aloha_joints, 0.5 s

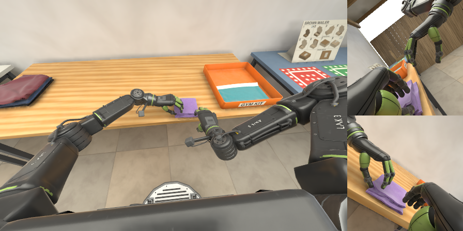R joints 93 44 -133 142 -5 -91 122, 412 -153 61, 47 5 -88, 88 -2 47, 58, tips 15 11 124, 21 83 125, 4 83 125, -12 84 122, -27 82 111. L joints 60 21 -72 68 134 -51 -80, 500 -65 38, -7 -58 -81, 2 81 -58, 24, tips 15 -27 124, 21 -66 126, 4 -66 125, -13 -67 122, -28 -69 109. Torso joints 364. Base. Head -5 52. Camera 98 -8 526, 61 -5 -79, -9 -100 0
[1.039, 0.374, -1.255, 1.180, 2.334, -0.893, -1.404, 0.25, 0.015, -0.027, 0.124, 0.021, -0.066, 0.126, 0.004, -0.066, 0.125, -0.013, -0.067, 0.122, -0.028, -0.069, 0.109, 1.616, 0.771, -2.318, 2.483, -0.091, -1.583, 2.124, 0.60, 0.015, 0.011, 0.124, 0.021, 0.083, 0.125, 0.004, 0.083, 0.125, -0.012, 0.084, 0.122, -0.027, 0.082, 0.111, 0.364, 0.000, 0.000, 0.000, -0.089, 0.906]

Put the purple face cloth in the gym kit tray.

[1.033, 0.406, -1.240, 1.196, 2.336, -0.914, -1.407, 0.32, 0.015, -0.024, 0.124, 0.021, -0.069, 0.126, 0.004, -0.070, 0.125, -0.013, -0.070, 0.122, -0.028, -0.072, 0.109, 1.616, 0.771, -2.318, 2.483, -0.091, -1.583, 2.124, 0.60, 0.015, 0.010, 0.124, 0.021, 0.083, 0.125, 0.004, 0.084, 0.125, -0.012, 0.084, 0.122, -0.028, 0.086, 0.109, 0.364, 0.000, 0.000, 0.000, -0.089, 0.906]
